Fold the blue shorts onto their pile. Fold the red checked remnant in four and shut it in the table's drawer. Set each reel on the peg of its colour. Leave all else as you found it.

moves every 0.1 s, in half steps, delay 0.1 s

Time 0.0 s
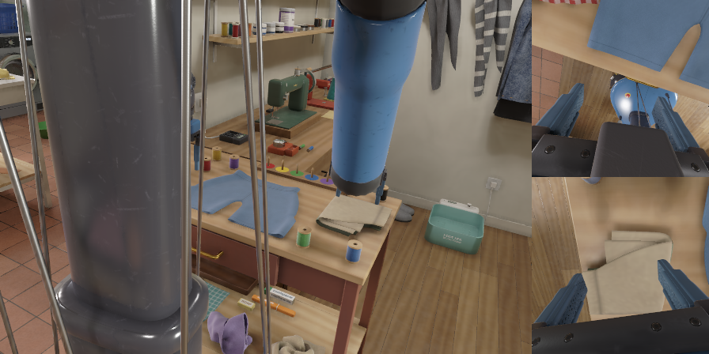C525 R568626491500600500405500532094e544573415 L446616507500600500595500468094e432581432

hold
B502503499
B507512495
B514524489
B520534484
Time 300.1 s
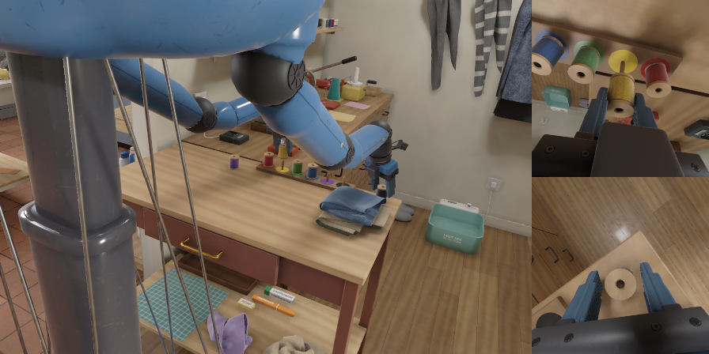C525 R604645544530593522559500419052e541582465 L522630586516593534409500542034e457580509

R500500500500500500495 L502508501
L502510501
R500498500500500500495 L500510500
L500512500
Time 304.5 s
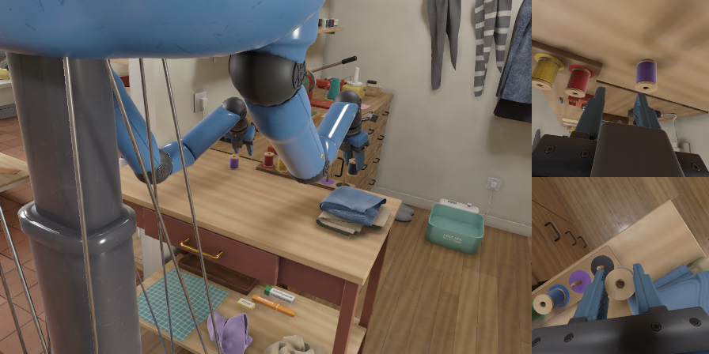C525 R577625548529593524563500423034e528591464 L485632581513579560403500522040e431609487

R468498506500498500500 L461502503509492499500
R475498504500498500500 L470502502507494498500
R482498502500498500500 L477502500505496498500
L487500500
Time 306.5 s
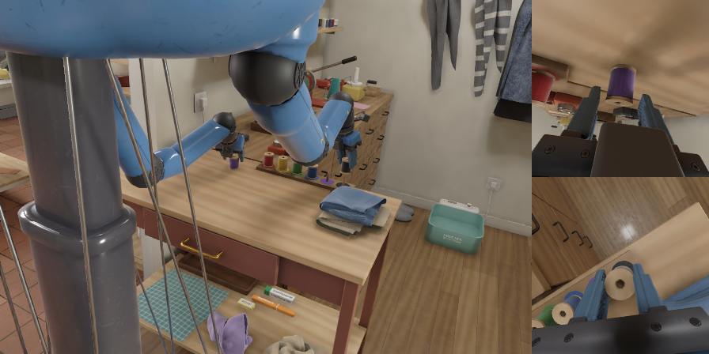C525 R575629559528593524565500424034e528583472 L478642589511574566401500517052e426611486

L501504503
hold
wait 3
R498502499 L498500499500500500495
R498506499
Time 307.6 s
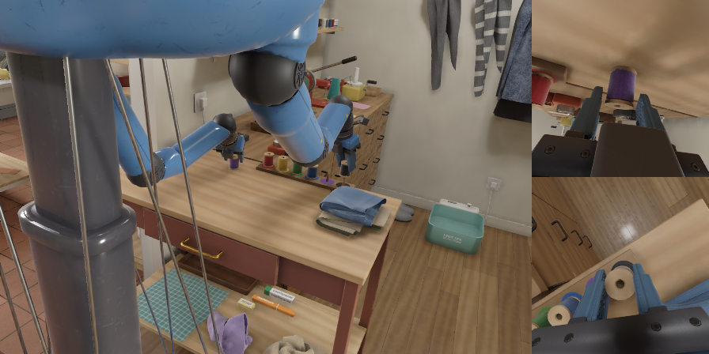C525 R575632559528593524565500424034e527584471 L478643590511574566401500517047e426611486

R500512500 L500500500
R498512499 L500500500500500500495
R498514499
R500516500 L501498498500500500495
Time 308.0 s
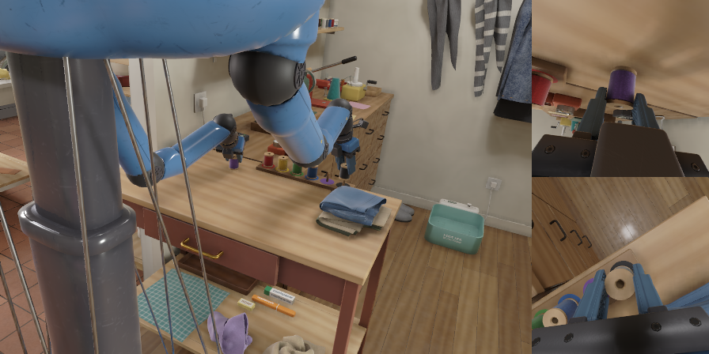C525 R575635559528593524565500424034e527584471 L478643590511574566401500517037e426611486

R500516500
R501514498 L500500500500500500495
R500512500
R500512500 L498500499500500500495
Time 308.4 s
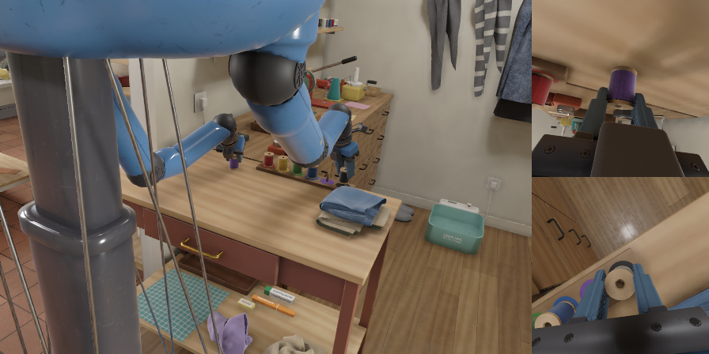C525 R575638559528593524565500424034e527584471 L478643590511574566401500517035e426611486

R498508499 L498500499500500500504
R498506499
R500502500
hold
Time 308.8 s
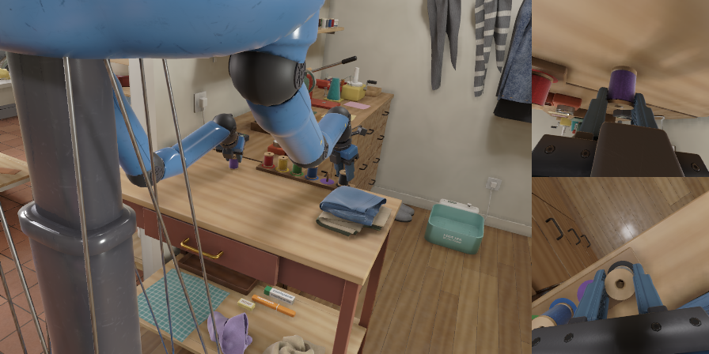C525 R575641559528593524565500424034e527584471 L478643590511574566401500517034e426611486

hold
R500500500500500500514 L500492500
R500500500500500500512 L500486500
R500500500 L500478500
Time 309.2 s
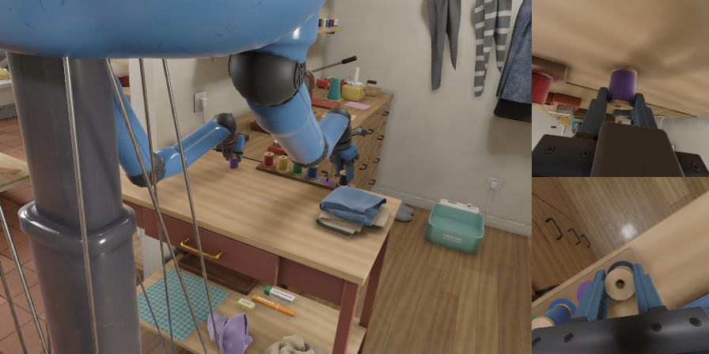C525 R575641559528593524565500424036e527584471 L478641590511574566401500517034e426611487

L500474500
L500470500
L500468500
R497494497 L498468499
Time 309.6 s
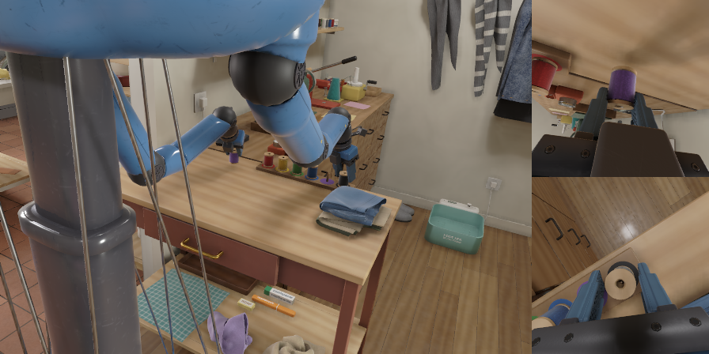C525 R575641559528593524565500424046e527584471 L478636590512574566401500517034e426611487

R493484495 L498470499
R489470494 L500472500
R486460491 L500474500
R486456486 L501480498
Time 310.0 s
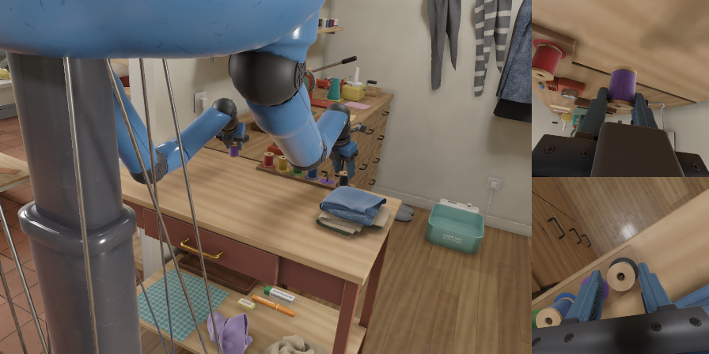C525 R573636558528593524565500424046e526586470 L478630590511574566401500517034e427610488

R487456483 L501486498
R494454476 L503490499
R496454469501502498500 L508492496500502500500
R500454458504504495500 L515494493
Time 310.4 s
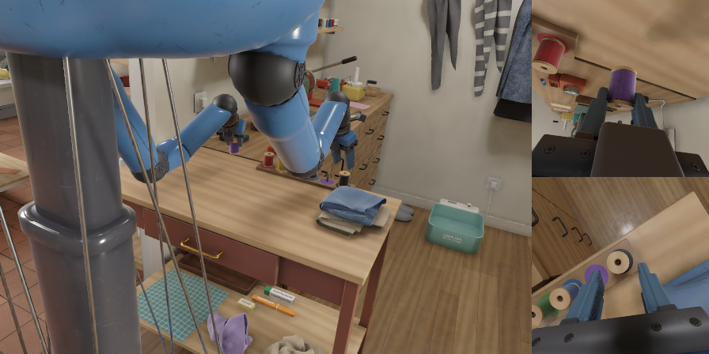C525 R571626554529593525565500424046e525589468 L478627590512574566401500517034e428609489

R503454450504504495500 L520494490500504500500
R507460445504504495500 L528496487500506500500
R507468443504504495500 L535496485500506500500
R508480441504504495500 L542496483500506500500
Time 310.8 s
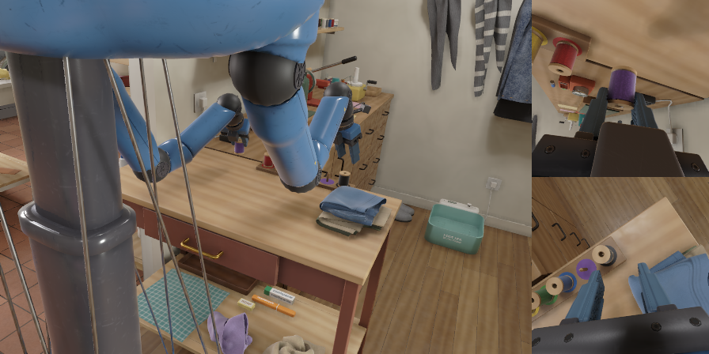C525 R571617543533590527562500422046e523596461 L483626588514574566402500521034e429609489

R508488441503504492500 L547496481500508500500
R508492435503506492500 L552496478500508500500
R510490431504508495500 L555496477500510500500
R511490427505508493500 L558496474500510500500
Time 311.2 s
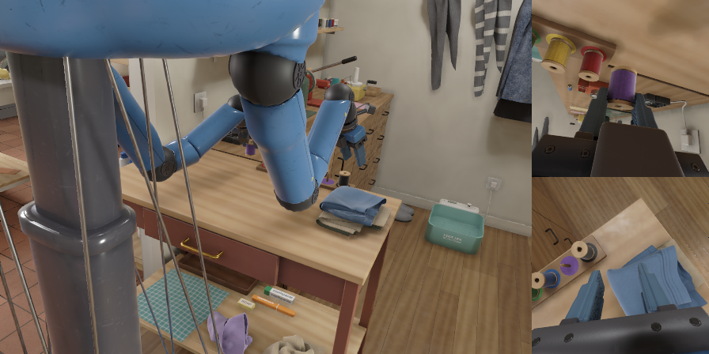C525 R573614529539588529559500420046e521603452 L494625583517574565403500526034e433608489

R512492424503506492500 L561496471498510499500
R513492422503506492500 L565494472499512497500
R515492422505508493500 L565496472501512498500
R514494424505508493500 L568498471500512500500
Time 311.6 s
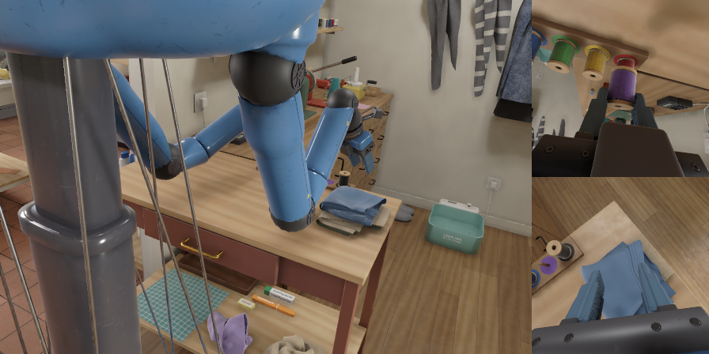C525 R576612512545584529555500417046e519610441 L508625577523574563406500534034e439606488

R514494424505510493500 L568496471500512500500
R513494426503508492500 L568496471500512500500
R513496428503508492500 L568496471500512500500
R513496434503508492500 L566498470500510500500
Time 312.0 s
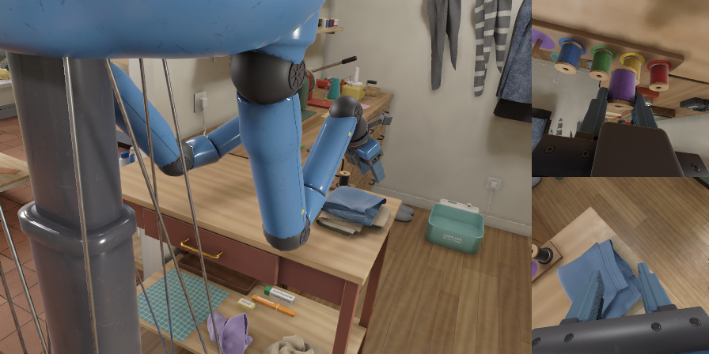C525 R579611496551581529550500414046e516615429 L523624571528574561409500542034e445603488

R511496440504506495500 L565498472500510500500
R510496448504506495500 L563498473500512500500
R508496454502506494500 L560498475501510498500
R506496464 L556496475501510498500
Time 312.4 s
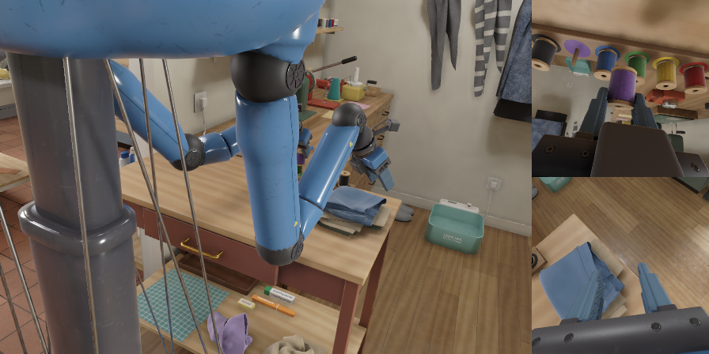C525 R581610483556578529546500411046e512617420 L537624565533574558413500549034e452598488

R504498476501502498500 L551498476500510500500
R502500488 L548498479500508500500
R501500496 L545498482498508499500
L538498484500506500500
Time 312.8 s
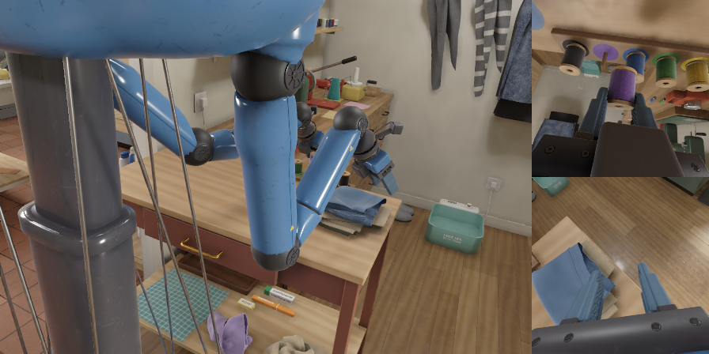C525 R582610479557577529545500411046e510618417 L549624560537574556416500555034e458594487

L531498485500506500500
L524498487
R498498499 L518496491501504498500
L510498495
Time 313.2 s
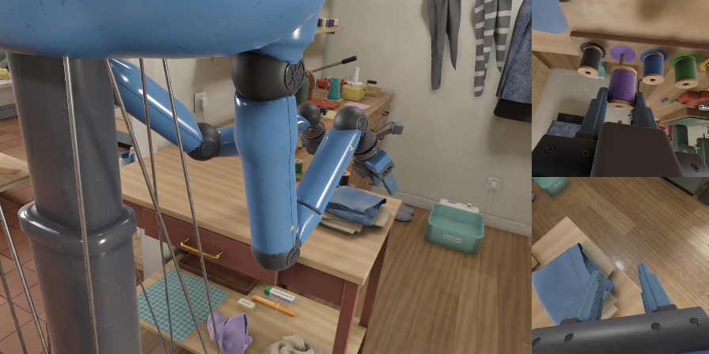C525 R582610479557577529545500410046e510618417 L555623557539574554418500558034e463590487

hold
hold
hold
L504500508
L507500515
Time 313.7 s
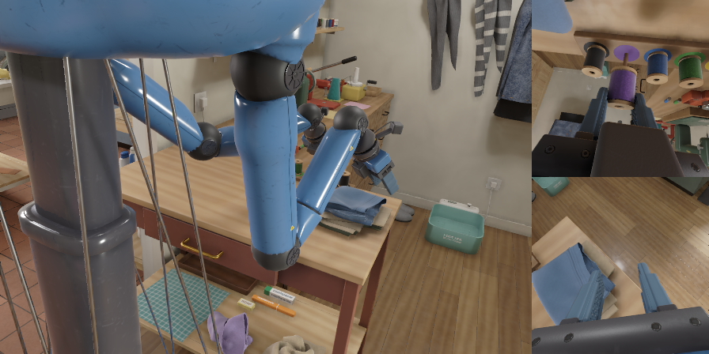C525 R582609479557577529545500411046e510618417 L556624557540574554419500559034e463590487

L511500523
L514500526
L516500527
L515500524
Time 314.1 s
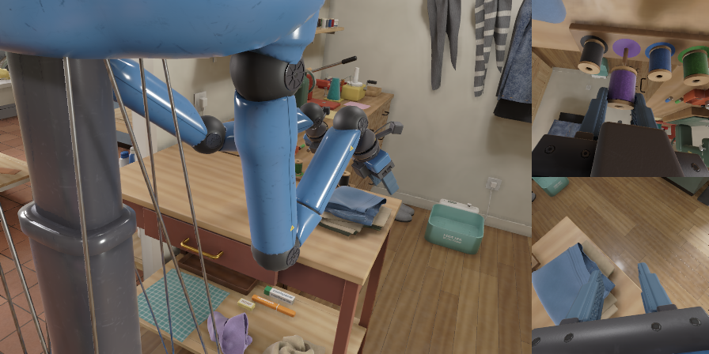C525 R582609479557577529545500411046e510618417 L559624562540574554419500559034e467584491

L510502519500500500500
L506502513
L504504508
L501506503
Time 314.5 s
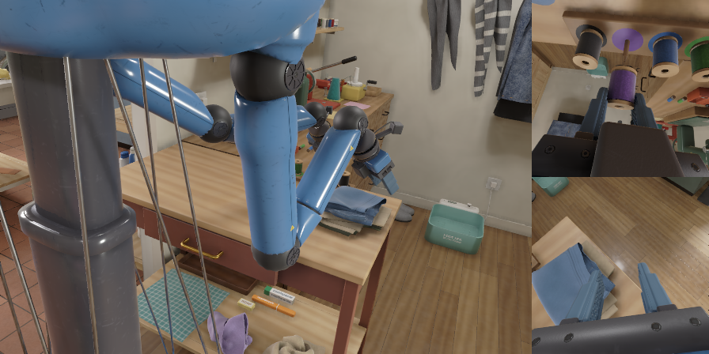C525 R582609479557577529545500411046e510618417 L561625566539574554419500559034e469579494

L498510499
L499512497
L500510500
L500506500
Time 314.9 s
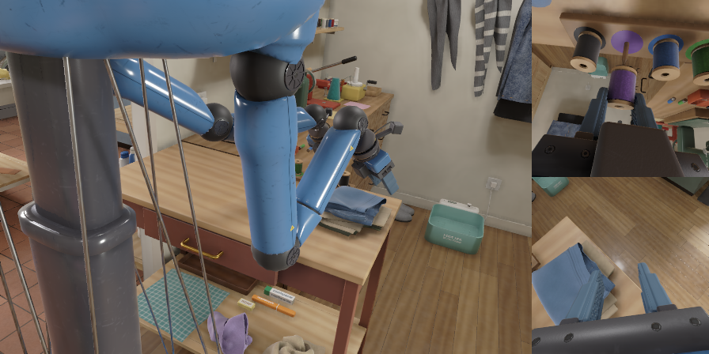C525 R582609479557577529545500411046e510618417 L561627566539574554419500559034e469579494

hold
hold
hold
L501504498
L501508498
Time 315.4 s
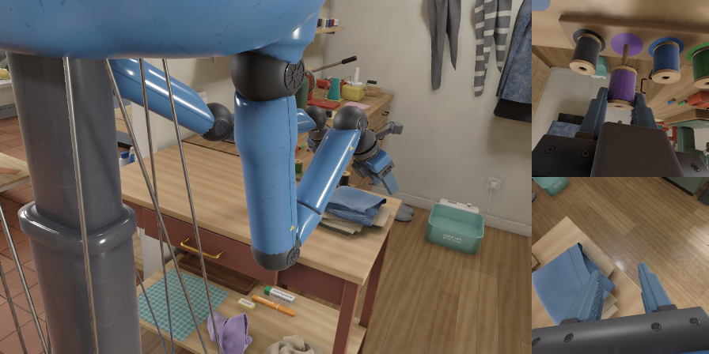C525 R582609479557577529545500411046e510618417 L561628566539574554419500559034e469579494

L500508500
L500508500
L500510500
L500512500
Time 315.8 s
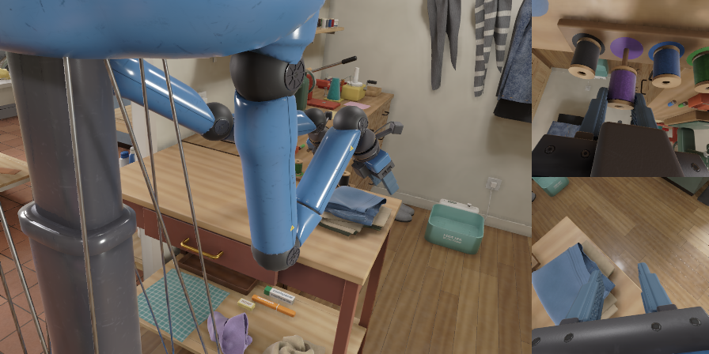C525 R582609479557577529545500411046e510618417 L561630566539574554419500559034e470579494

L500512500
L501512498
L501512498
L500514500
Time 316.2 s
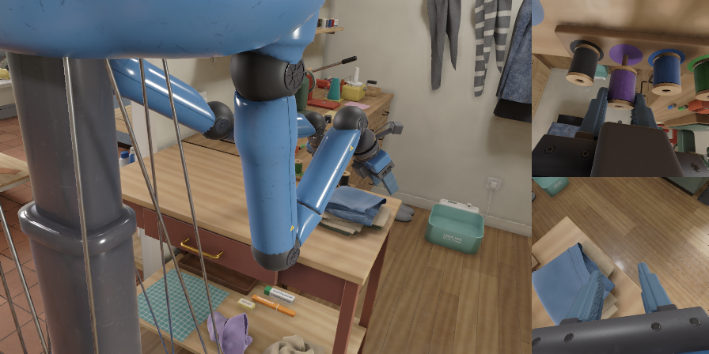C525 R582609479557577529545500411046e510618417 L561633566539574554419500559034e470578494

L500516500
L498514499
L498514499
L498514499
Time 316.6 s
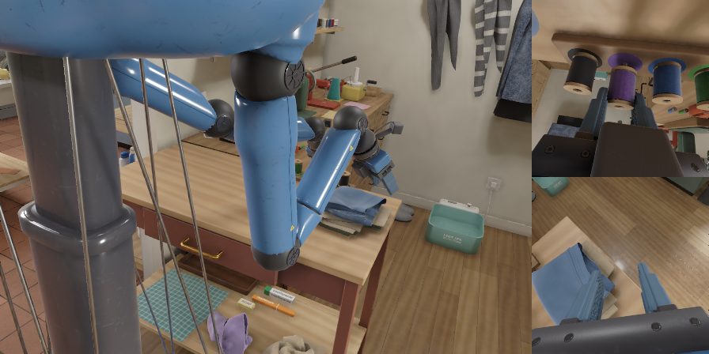C525 R582609479557577529545500411046e510618417 L561636566540574554419500559034e471577494

L500510500
L500506500
hold
hold
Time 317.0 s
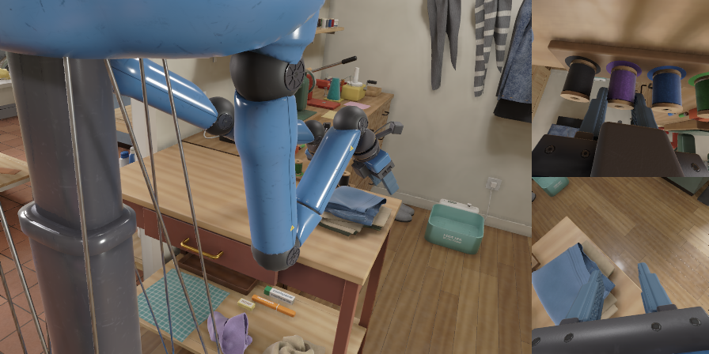C525 R582609479557577529545500411046e510618417 L561638566539574554419500559034e471575495

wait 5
L500498500500500500514
L500498500500500500507
hold
hold
hold
hold
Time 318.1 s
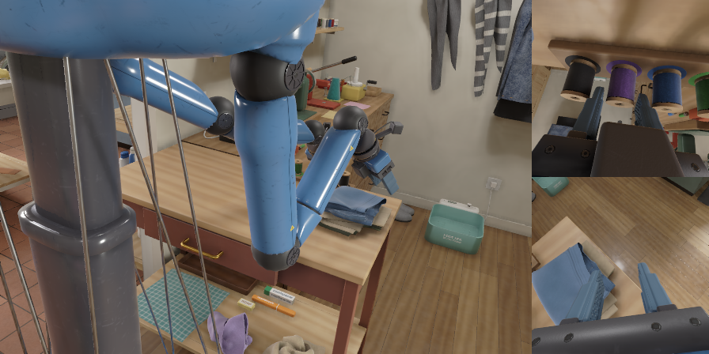C525 R582609479557577529545500411046e510618417 L561638566539574554419500559046e472575495

hold
L498502499
hold
hold
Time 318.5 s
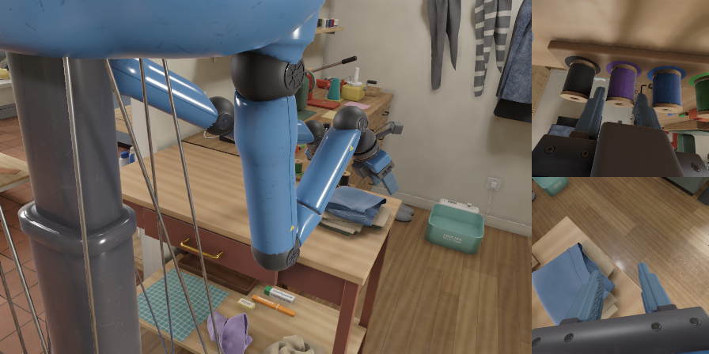C525 R582609479557577529545500411046e510618417 L561639566539574554419500559041e471575495

L499496497
L496490492
L492482487
L487474483
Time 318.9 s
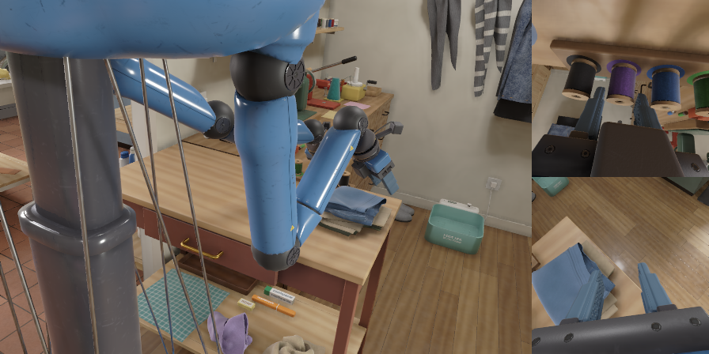C525 R582609479557577529545500411046e510618417 L561637565539574554419500559041e470578494

L486468480
L485466478
L486470480
L488476485
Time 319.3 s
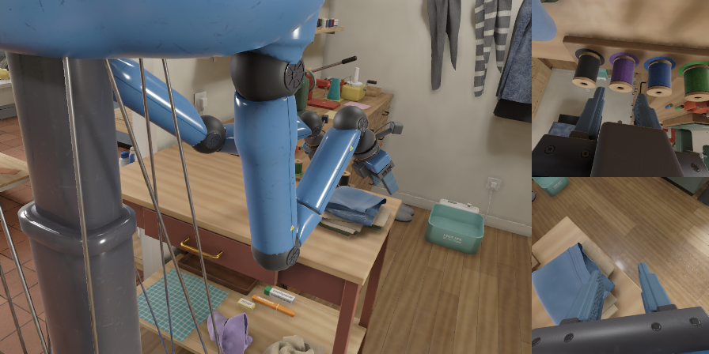C525 R582609479557577529545500411046e510618417 L558630561540574554419500559041e465586490

L493484491
hold
hold
hold
R500500500500500500540 L482496498500498500540
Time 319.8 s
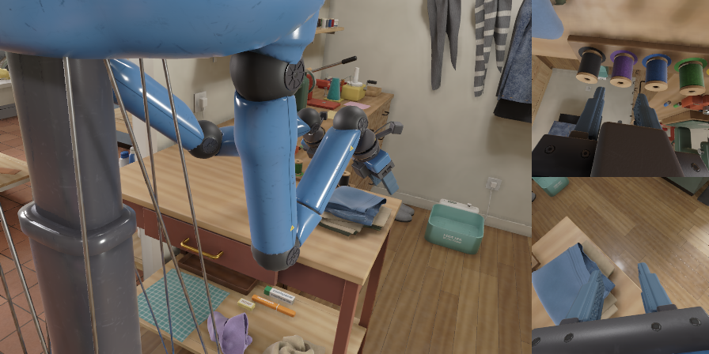C525 R582609479557577529545500411046e510618417 L556628559539574554419500559041e463589488

R500500500500500500540 L464492494500496500540
R498498499500500500540 L448492492500494500540
R498498499500500500540 L439488491500492500540
R500498500500500500530 L429488490500492500540
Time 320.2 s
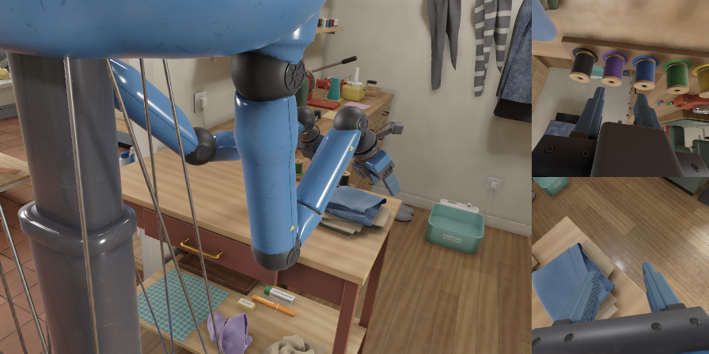C525 R582609479557577529545500410064e510618417 L549626558538574555417500556045e458595486

R500500500 L421486489500492500535
L414486486499490502500
L407484486499490502500
L401484486500488500500
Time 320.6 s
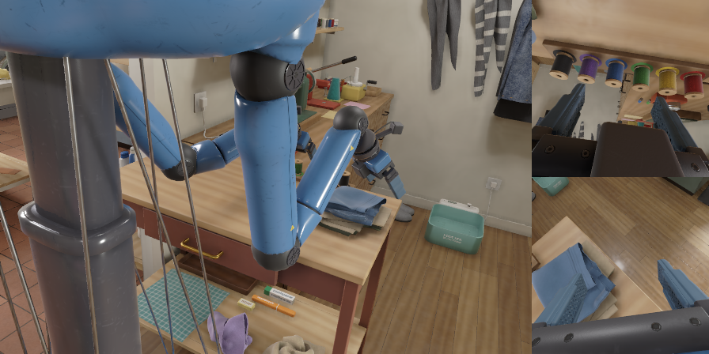C525 R582610479557577529545500411094e510618417 L532623555534574557414500551094e447604482

L399484485500488500500
L397484485500488500500
L397484485499488502500
L397484485501488503500
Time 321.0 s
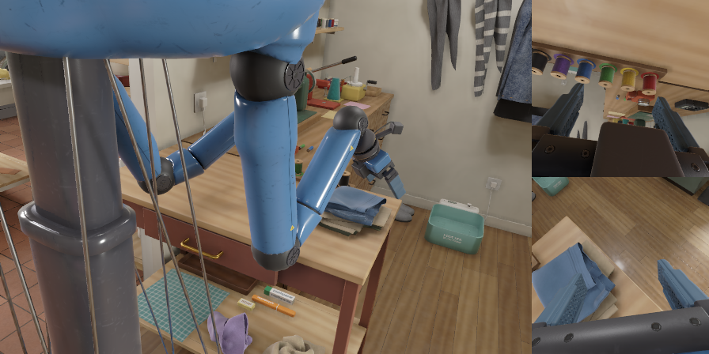C525 R582610479557577529545500411094e510618417 L510619552530574560410501544094e434612476

L401484486501488503500
L403484487500488500500
L409484487500490500500
L415486487499490502500
